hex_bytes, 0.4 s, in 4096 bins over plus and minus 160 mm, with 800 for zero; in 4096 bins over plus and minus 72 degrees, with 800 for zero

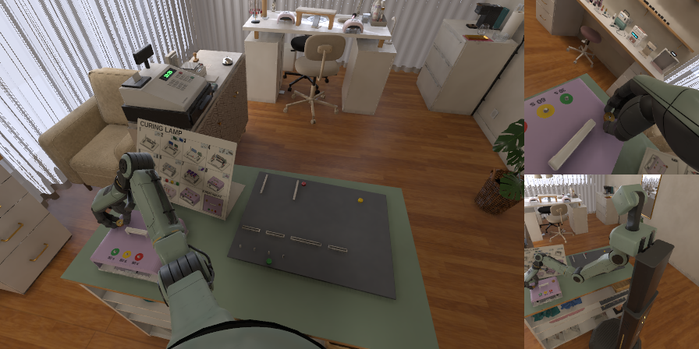R -467 707 470, -2 100 0, -100 -2 -7, 15, tips 19 40 148, 31 74 150, 7 74 149, -13 48 74. Base. Camera 816, 0 72 70, 100 0 0

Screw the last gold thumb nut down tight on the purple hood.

8118078057F97E7B85FF48008008007FE7F37FE80080080080080F7CB800800800
